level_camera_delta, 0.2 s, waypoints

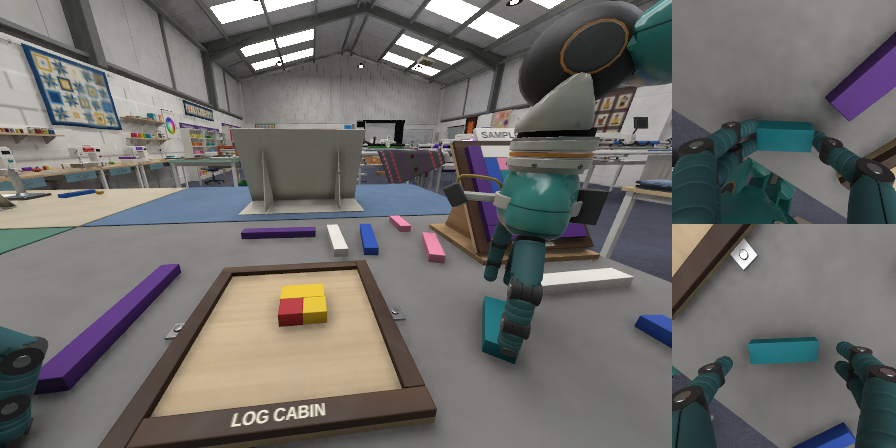R 198 170 218, 0 100 0, 53 0 85, 114, tips 0 -66 146, 12 65 147, -12 65 147. L -273 197 83, 11 99 -10, 68 0 73, 55, tips 0 37 145, 12 -35 147, -12 -35 147. Base. Camera 216, 0 33 94, 100 0 0

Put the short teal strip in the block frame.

R500500500500500500501t500500500i500500500m500500500 L501488501500499500486t500489498i500510499m500510499
